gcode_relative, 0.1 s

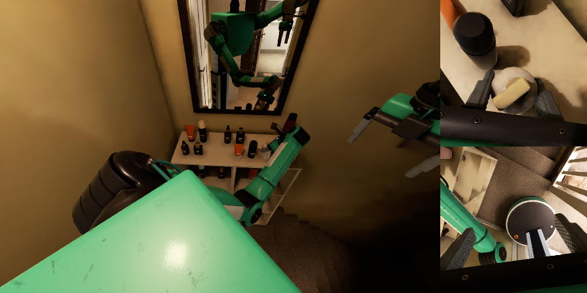R 543 -6 408, 5 1 -100, -16 -99 -2, 110. L 677 332 68, 0 60 -80, 100 0 0, 53. Camera 110 61 673, 46 53 -72, 75 -66 0

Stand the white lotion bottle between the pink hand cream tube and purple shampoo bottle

T2 G91 G1 X0.0 Y0.0 Z0.0 A0.0 B0.0 C0.0 S44.5
